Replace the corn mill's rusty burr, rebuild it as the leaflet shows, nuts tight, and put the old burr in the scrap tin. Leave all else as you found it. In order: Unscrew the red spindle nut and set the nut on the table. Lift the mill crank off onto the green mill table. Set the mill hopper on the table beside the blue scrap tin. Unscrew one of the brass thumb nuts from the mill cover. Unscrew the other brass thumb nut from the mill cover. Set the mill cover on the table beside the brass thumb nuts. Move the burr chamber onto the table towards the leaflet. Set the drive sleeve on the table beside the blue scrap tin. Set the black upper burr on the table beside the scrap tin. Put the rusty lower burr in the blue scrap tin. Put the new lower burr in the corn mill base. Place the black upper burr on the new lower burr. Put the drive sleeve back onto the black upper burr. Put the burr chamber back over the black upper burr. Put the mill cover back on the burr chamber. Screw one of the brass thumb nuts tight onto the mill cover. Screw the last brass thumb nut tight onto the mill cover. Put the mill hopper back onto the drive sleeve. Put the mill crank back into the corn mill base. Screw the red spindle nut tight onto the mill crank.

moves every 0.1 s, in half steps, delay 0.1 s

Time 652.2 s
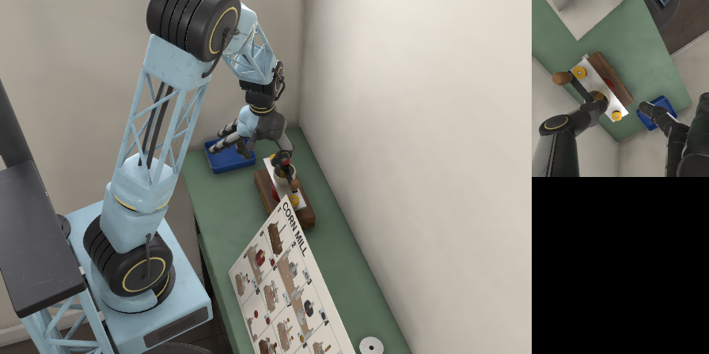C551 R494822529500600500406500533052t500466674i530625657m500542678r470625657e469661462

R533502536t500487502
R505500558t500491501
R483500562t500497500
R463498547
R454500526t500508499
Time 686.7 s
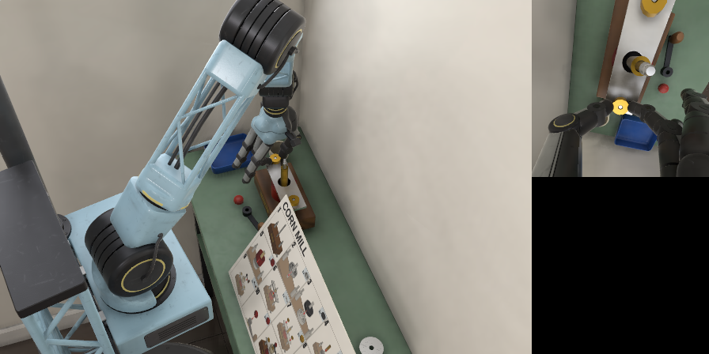C551 R501841548500600500414500449022t500476675i530603672m500522677r470602674e494680477

R498498499500502500500t500524490i500497502m500464482r500504497
R496498499500510500500t500507498i500501500m500488497r500502499
R492498497500518500500t500499500i500503498m500500501r500501499
R484498495500522500500m500501500
R477498494500524500500t500501499
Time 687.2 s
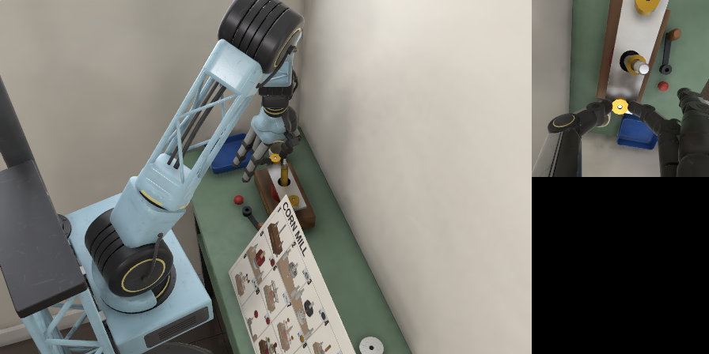C551 R500840547500600500411500454025t500474676i530602673m500522678r470602674e493679477

R474498491500524500500t500503499m500502500r500498502
R467500491500522500500t500503498i500505498m500505500r500501500
R451500506t500502498i500511494m500508500r500510494
R435500517t500502498i500514490m500511501r500517488
R430502508t500504498m500512501r500513491
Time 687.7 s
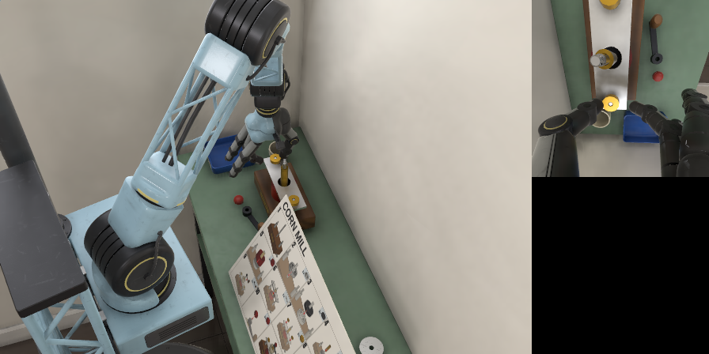C551 R493839549501600501404501471051t500454677i530611668m500528678r470607671e486676481

R438504483t500504498i500505496m500512501r500507495
R467502461i500506495m500508500r500510491
R499500454t500498500r500509493
R530500455i500505496r500508493
R551500460t500497501i500505496m500501500r500505496
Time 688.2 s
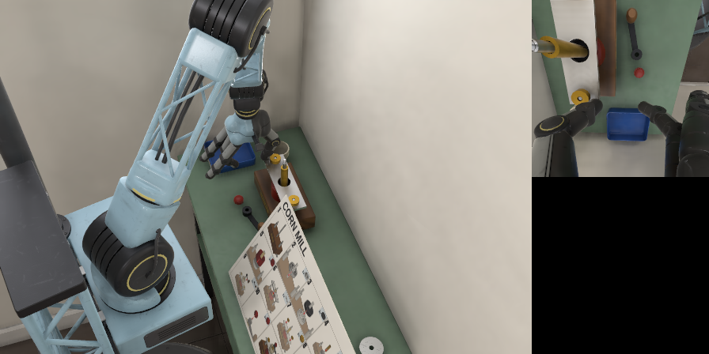C551 R484840543501600500404501471059t500459675i530616664m500542678r470621660e482673479

R562502483499502502500i500505496r500502498
R559502511t500489502i500505496
R533502539t500488502i500505496r500502498
R502500551t500489502
R468500548t500493501
